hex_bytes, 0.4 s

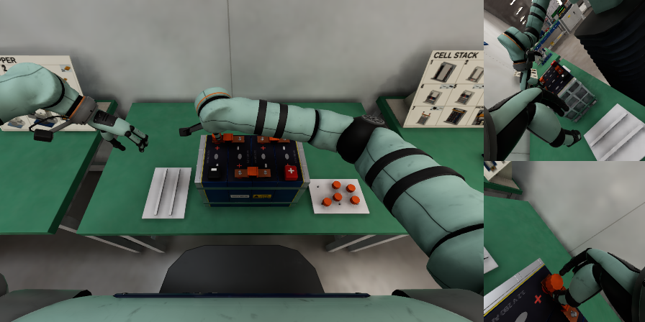R -77 457 395, 0 100 0, -14 0 99, 16, tips 8 20 104, 15 59 106, 6 38 53. L -292 422 313, 0 100 0, -100 0 -1, 38, tips 13 -14 104, 18 -65 105, 3 -65 105. Base. Head 0 54. Camera 704, 0 84 54, 100 0 0

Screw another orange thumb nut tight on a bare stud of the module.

4B564870380C807637AB083B7B28007EC8727FE8007E78688027FA7FE800800800873800800800800800800800800800800800800800800
